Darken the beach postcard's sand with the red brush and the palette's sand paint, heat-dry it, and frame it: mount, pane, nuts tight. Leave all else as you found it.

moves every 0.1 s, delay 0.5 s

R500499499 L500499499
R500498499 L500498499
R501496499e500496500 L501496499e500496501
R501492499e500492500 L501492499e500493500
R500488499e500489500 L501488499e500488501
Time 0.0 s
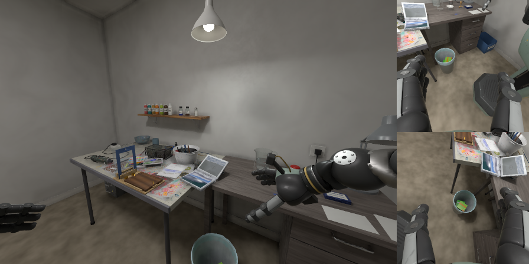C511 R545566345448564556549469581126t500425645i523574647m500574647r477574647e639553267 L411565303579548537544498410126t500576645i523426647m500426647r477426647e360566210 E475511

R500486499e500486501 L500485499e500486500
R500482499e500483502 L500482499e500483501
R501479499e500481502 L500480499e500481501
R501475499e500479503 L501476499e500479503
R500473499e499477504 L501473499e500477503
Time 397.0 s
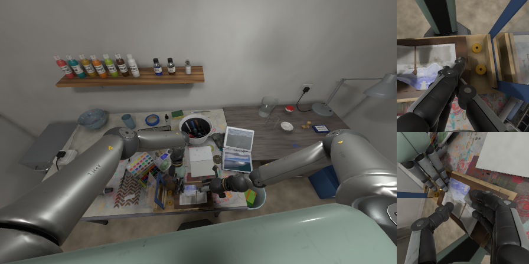C552 R507694309431572512567556548032t500474645i523524647m500524646r477524647e610588307 L472700308496582443400501508000t500478643i523497654m500468658r477491656e443587307 E491552

R498501500496496498500 Lr501495501
R498500500497495498500m500501500 Lr501493502
R498500500497495497500 Lr501493502
R498501501497495497500 Lr501494502
R498500501497495497500 Lr501496501
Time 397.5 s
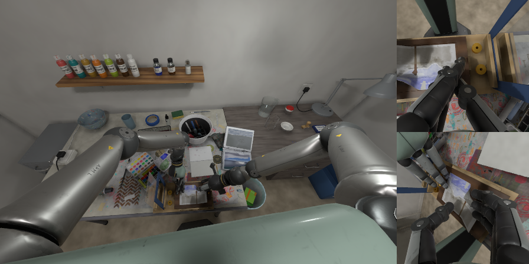C552 R507694309435576499566557550031t500474645i523524647m500523647r477524647e606583312 L472700308496582443400501508000t500478643i523497654m500468658r477490655e443587307 E491552

R498500500497495497500m500499500 Lr501498501
R499501501497495497500 Lr501498501
R498501500497495497500
R498501500497495496500 Lr501495501
R498500501497495496500 Lr501500500
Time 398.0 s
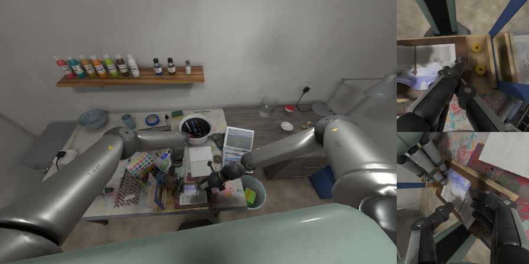C552 R507694310439579489564557552032t500474645i523524647m500525647r477524647e602581316 L472700308496582443400501508000t500478643i523497654m500468658r477490656e443587307 E491552

R498500501497495497500 Lr501502499
R499500501497496497500 Lr501496500
R499500500498497498500 Lr501494500
R498500500499497498500m500498500
R499500500499498499500 Lr501493500
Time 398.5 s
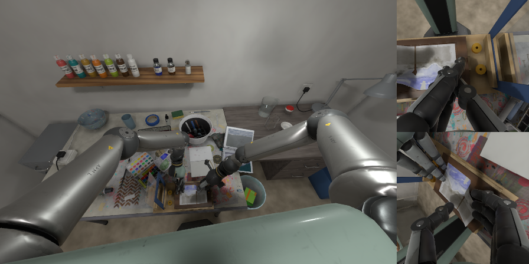C552 R507694310446581480562556555032t500474645i523524647m500524647r477524647e596579320 L472700308496582443400501508000t500478643i523497654m500468658r477492656e444587307 E491552

R499500500 Lr501492500
Lr501492500
Lr501492500
Lr501492499
R499501498500498499500 Lr501491499
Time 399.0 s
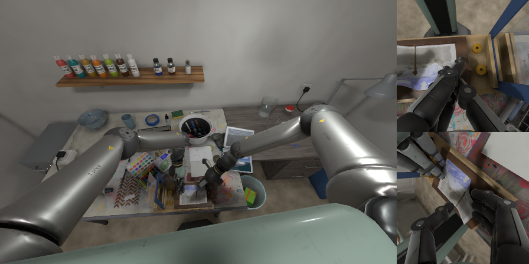C552 R506694311450583474561555557032t500474645i523524647m500524647r477524647e593577322 L472700308496582443400501508000t500478643i523497654m500468658r477493655e444587307 E491552

R499502498499496498500 Lr501491499
R500502498499495498500e487497506 Lr501492499
R500503498499494498500 Lr501494500
R501504498499493497500m500499500 Lr501495501
R501503497499493497500 Lr501496502
R500503497499494498500 Lr501496503
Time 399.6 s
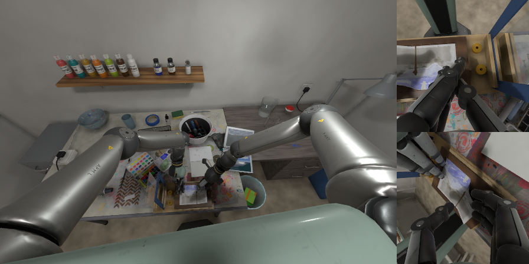C552 R507695311451583473561555557032t500474645i523524647m500524647r477524647e592577322 L472700308496582443400501508000t500478643i523497654m500468658r477490655e444587307 E491552

R500504497499494497500 Lr501497503
R500504497500494497500 Lr501497503
R499504497500494498500 Lr501497502
R499505498500495498500 Lr501497502
R499504498500496498500m500499500 Lr501498501
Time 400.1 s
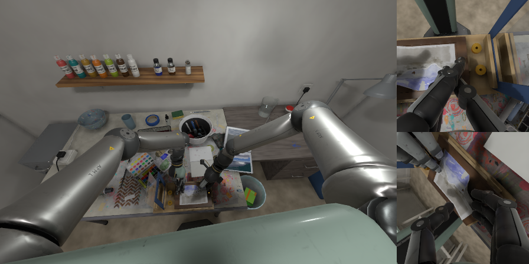C552 R508696310458584466556554563031t500474645i523524647m500523646r477524647e584576325 L472701308496582443400501508000t500478643i523497654m500468658r477488653e444587306 E491552

R499504498499496498500 Lr501499501
R499505498499496498500 Lr501497501
R499505498500495499500m500501501 Lr501498501
R499505497500495499500 Lr501497501
R499505497500497498500m500504503 Lr501497501
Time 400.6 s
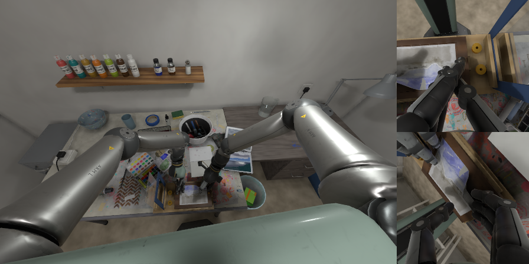C552 R509699309466586462552551568032t500474645i523524647m500524646r477524647e578576327 L472700308496582443400501508000t500478643i523497654m500468658r477490655e444587307 E491552

R499505497500498498500m500506503 Lr501496501
Rm500508504 Lr501496501
Rm500509504 Lr501496501
Rm500510504 Lr501496501
Rm500511504 Lr501497501
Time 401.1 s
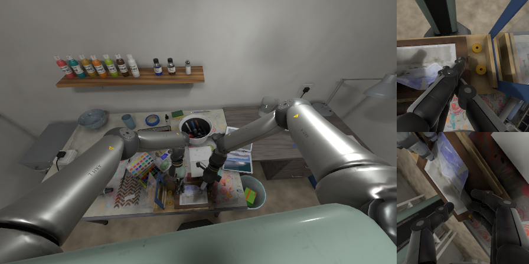C552 R509700309472587459548550572027t500474645i523524647m500519644r477524647e573576328 L472700308496582443400501508000t500478643i523497654m500468658r477491655e444587307 E491552

Rm500511503 Lr501497501
R500502498499500500500m500511503 Lr501496501
R501502499499500499500m500511503 Lr501495501
R501503500498500498500 Lr501495501
R501502501498500498500 Lr501495501
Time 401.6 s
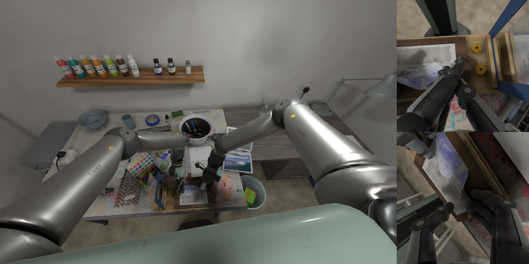C552 R509701309473587459547549573028t500474645i523524647m500520646r477524647e572576328 L472700308496582443400501508000t500478643i523497654m500468658r477491656e444587307 E491552

R502501501498500498500m500504501 Lr501495501
R501501502499500497500m500502500 Lr501495501
R501500502499500496500m500502500 Lr501495501
R500498502499501496500m500502500 Lr501495501
R499497502499500495500m500501499 Lr501495500
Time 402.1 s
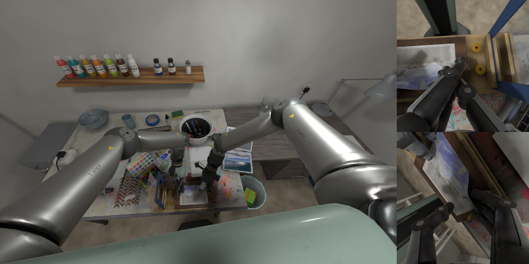C552 R509701310474587457548550572036t500474645i523524647m500528648r477524647e571576328 L472700308496582443400501508000t500478643i523497654m500468658r477490656e444587307 E491552

R499496503499500494500 Lr501495500
R498495503499500494500m500499499 Lr501494500
R497494503499500494500m500498498 Lr501496500
R497494503499501494500m500497498 Lr501495501
R496494503499501494500m500496498 Lr501493501
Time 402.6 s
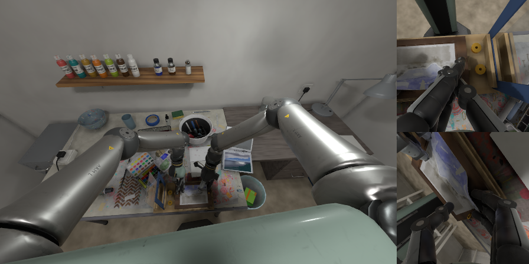C552 R509701310479587455550549571036t500474645i523524647m500528648r477524647e566576329 L472700308496582443400501508000t500478643i523497654m500468658r477490656e444587307 E491552

R496495503499500494500m500495498 Lr501493502
R496495503500500495500 Lr501493502
R496495502500500496500m500494497 Lr501494502
R496495502500500497500m500493497 Lr501496501
R497497502500500498500m500493497 Lr501499500
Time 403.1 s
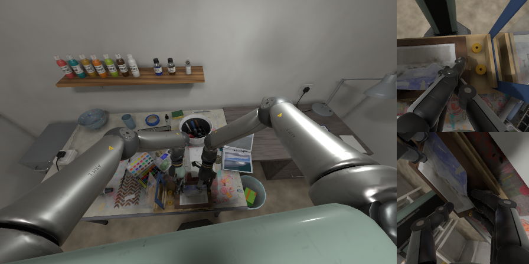C552 R508700310488587452556546569036t500474645i523524647m500528648r477524647e559575329 L472700308496582443400501508000t500478643i523497654m500468658r477489655e444587307 E491552

Rm500493498 Lr501499500
Rm500493498 Lr501500500
Rm500493498 Lr501497501
R498498501m500493498 Lr501497501
R499499501499501503500 Lr501498501
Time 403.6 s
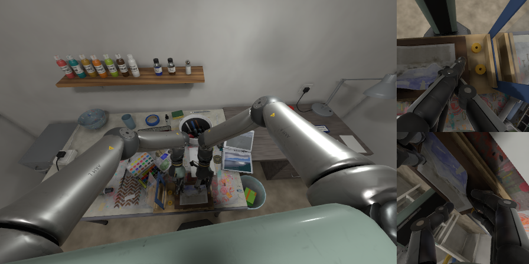C552 R507698310495587451559543568035t500474645i523524647m500527647r477524647e555575329 L472700308496582443400501508000t500478643i523497654m500468658r477489655e444587307 E491552

R500501501497501506500 Lr501500500
R501502500497501507500 L497503496r501499501
R501503499497502507500 L497500496r501499501
R501503498496502507500 L497496497r501499500
R502503498496501507500m500497500 L498492497r501501500
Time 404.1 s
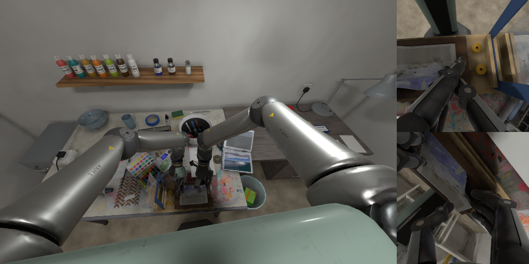C552 R506698311495587450559543568032t500474645i523524647m500525646r477524647e555575329 L472700308496582443400501508000t500478643i523497654m500468658r477491655e444587307 E491552

Rm500498501 L496492498r500499500
Rm500500502 L494494499r500500499
L494498499
Rm500500501 L494502500r500501499
Rm500500501 L496506499r500502499
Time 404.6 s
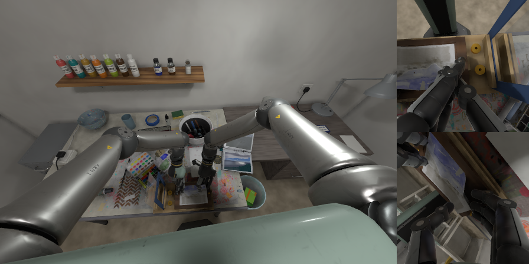C552 R507699311483582445555554563028t500474645i523524647m500521644r477524647e562578328 L472699307496582443400501508000t500478643i523497654m500468658r477491656e442585306 E491552

Rt500502500i500498500r500498500 L499506499r500494501
R500502498t500503500m500498500 L500505498
R501502499t500508498i500496499m500495499r500496499 L500505498r500491502
R502503500t500514495i500493498m500492498r500493498 L499504498
R503503502500501500500t500514495i500493498m500492498r500493498 L498504499r500491502
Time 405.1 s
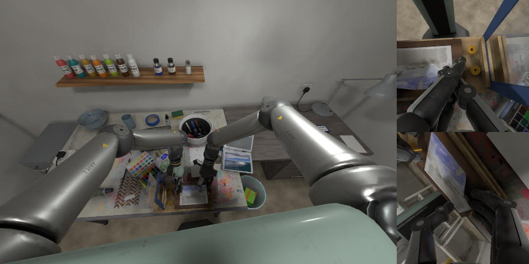C552 R508700311481581444554556563030t500474645i523524647m500522646r477524647e563578328 L469698308496582443400500508000t500478643i523497654m500468658r477497654e441585307 E491552

R503503503t500513495i500493498m500492498r500494498 L498505499r500490502
R503503504t500506497i500497499m500496498r500497499 Lr500489502
R502503503t500504498i500498499m500497498r500498499 Lr500488502
R502502502t500503498i500498499m500498499r500498499 Lr500487502
Rt500507498i500494499m500494499r500493499 Lr500486501
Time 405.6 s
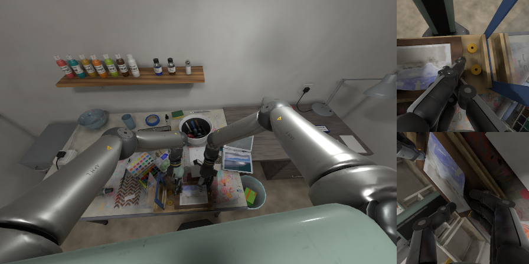C552 R508701312481581444554556563021t500481643i523520646m500520646r477520646e562579328 L470700308496582443400500508000t500478643i523497654m500468658r477499654e443587307 E491552

Ri500494499 Lr500485501
Rt500504500i500496500m500496500r500496500 L499505498r500485501
Rt500501501 Lr500489501
Rt500502500m500495499r500498500 Lr500488502
Rt500505499i500498500m500493498 Lr500488503
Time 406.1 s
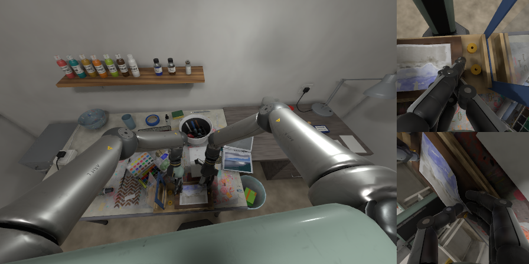C552 R509702314480581444554556562001t500493638i523513644m500512643r477514644e562580328 L470700308496582443400501508000t500478643i523497654m500468658r477499654e443587307 E491552

Rt500506497r500497499 Lr500486504
Rt500508497i500495499m500490497r500495499
Rr500494499 Lr500488504
Rt500508497i500496499m500489496
Rt500508496m500488495r500494498 Lr500487504
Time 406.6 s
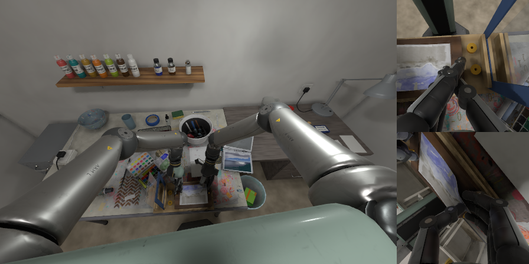C552 R510702314480581444554556562000t500496639i523508643m500511645r477509644e563580328 L469700308496582443400500508000t500478643i523497654m500468658r477494652e443587307 E491552

Rt500509496i500496499 L500501498
Rm500487495 L500499498r500488504
Rr500494498 L501496498r500488504
Rt500510495 L502494497
Rm500487495r500494498 L503496496r500497502
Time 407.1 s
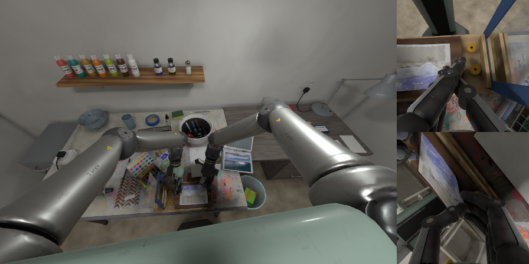C552 R510702314480581445554556562000t500497640i523505643m500510646r477507645e562580328 L469700308496582443400500508000t500478643i523497654m500468658r477494652e443587307 E491552

L504499497r500506500
L503503498r500509499
R500499498 L501505498
R499498498i500495499m500486494 L500505498r500503499
R498496498 L499504499
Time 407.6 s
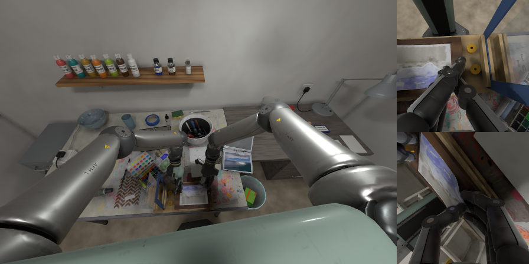C552 R510702313480581444554556562000t500497640i523505644m500510646r477507645e563580327 L470699307496582443400500508000t500478643i523497654m500468658r477482657e441585306 E491552

R498494498 L498506499r500498500
R497492498 L497507499r500501499
R496492498
R496493498 Lr500501500
R495493498
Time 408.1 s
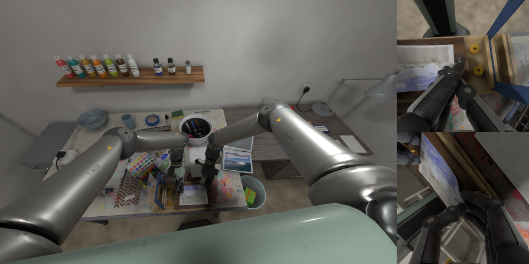C552 R510702314480581444554556562000t500498640i523505644m500510646r477507645e563579328 L471700307496582443400501508000t500478643i523497654m500468658r477490656e444587306 E491552

R495493498
R495493498 Lr500501500
R495493498t500511495m500485494r500493498
R495493498
R495494498
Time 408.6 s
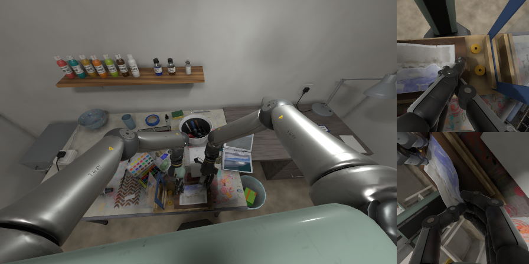C552 R508698314480581445554556563000t500498640i523505645m500510646r477507645e563577329 L471700308497582443400502508000t500478643i523497654m500468658r477491655e444587307 E491552

R496494498t500511494i500494498m500484493r500492497
R496494498
R497494498
R497495498 Lr501500500
R497495499
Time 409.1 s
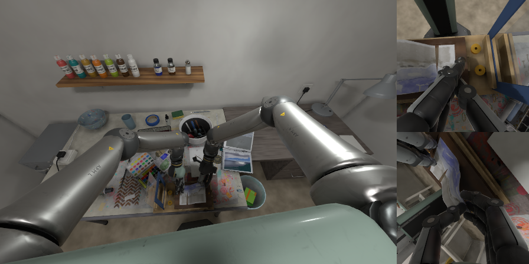C552 R506694314480581445554556563000t500498641i523505645m500510647r477507646e563574330 L472700308497582443400502508000t500478643i523497654m500468658r477491655e444587307 E491552

R497494499
R498495498
R499495499
R499495499
R499495499
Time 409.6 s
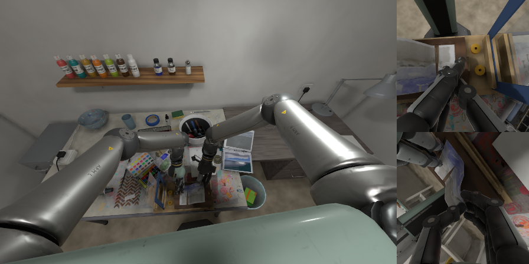C552 R505692314480581445554556563000t500498641i523505646m500510647r477507646e563573330 L472700308497582443400502508000t500478643i523497654m500468658r477491655e444587307 E491552

R500495499
R500495499
R499496500t500513492i500493496r500495497
R498498500
Ri500492496m500484492r500497498
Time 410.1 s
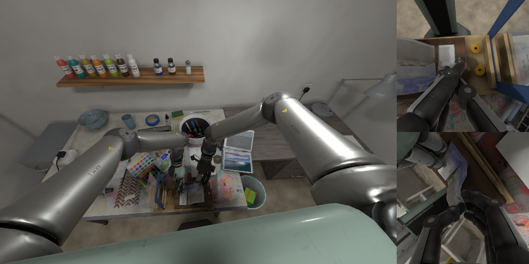C552 R504690313480581445554556563000t500497641i523505646m500509647r477508646e563572330 L472700308497582443400502508000t500478643i523497654m500468658r477491656e444587307 E491552

hold
hold
hold
R500502499 L496503499
R501505499 L496500499r500499500
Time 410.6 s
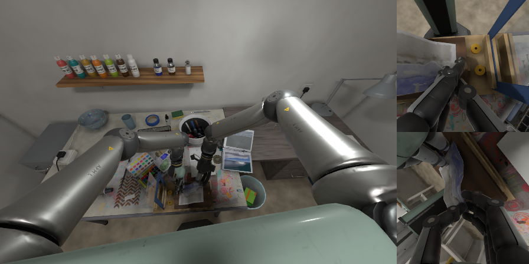C552 R504688313480581445554556562000t500498641i523506646m500509647r477504645e564571331 L471700308497582443400502508000t500478643i523497654m500468658r477491655e443587307 E491552

R502508500 L497497498
R503509500 L498495498
R504509499 L499495498e502494503
R504509498 Le504496502
R503507498
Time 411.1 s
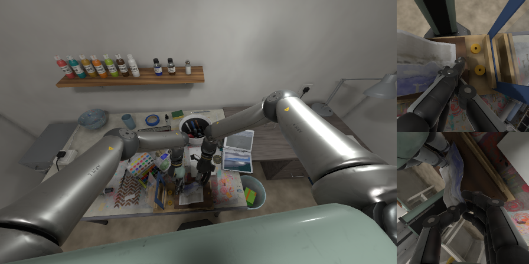C552 R504689313480581444554556562000t500498641i523506646m500509647r477505645e564571330 L471700308496582443400501508000t500478643i523497654m500468658r477490656e443587307 E491552

R501505499
R500503500t500511494m500483491r500497499
hold
hold
hold
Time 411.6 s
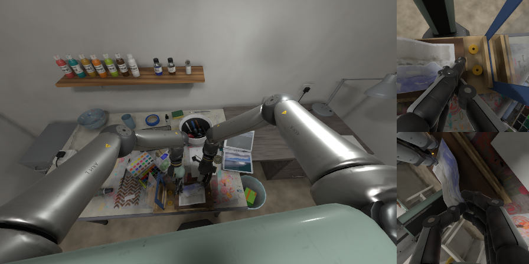C552 R506694313480581444554556562000t500498641i523506646m500509647r477505645e564574329 L471699307495582443400500508000t500478643i523497654m500468658r477491655e442585307 E491552

hold
hold
hold
hold
R500502498 L502500496
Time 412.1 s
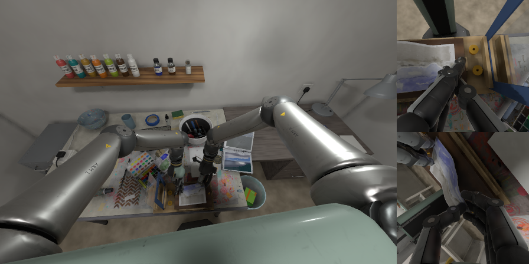C552 R507695313480581444554556562000t500498641i523506646m500509647r477506645e564575329 L471699307496582443400500508000t500478643i523497654m500468658r477491655e442585307 E491552

R501505498 L504500493
R502507498i500493497m500482491 L506499491
R503508499 L507499491
R503508498 L507500491
R502508498 L508500491
R501506499 L506500492
R501504499 L504500493
